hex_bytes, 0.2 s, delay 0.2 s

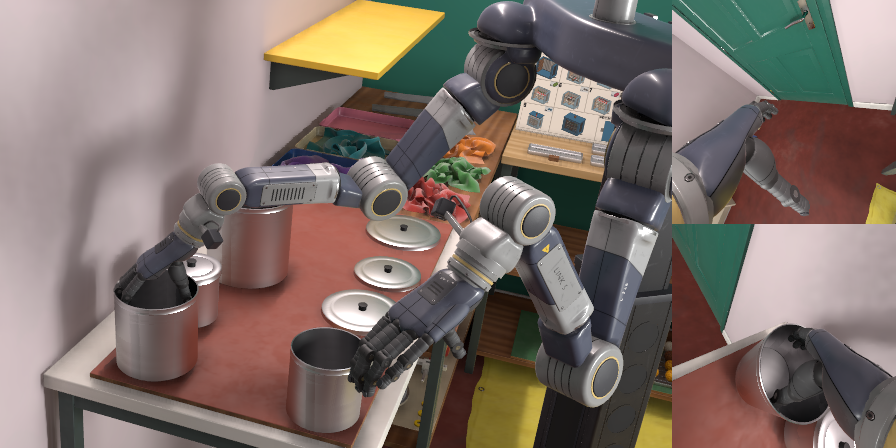R -221 791 1299, 10 99 2, -97 10 -22, 96, tips 9 0 125, 20 116 117, 4 111 120, -12 116 115, -27 112 97. L 147 609 906, 0 100 0, 86 0 50, 96, tips 15 29 113, 21 -123 113, 4 -123 114, -13 -124 111, -29 -119 91. Base. Camera 910, 4 42 91, 100 -9 0

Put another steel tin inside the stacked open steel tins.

8007FC7DD80080080000082E8C18B47FE7EC8138037808658027D58148047E3813800800800800800800000800800800800800800800800800800800800800800800800800800
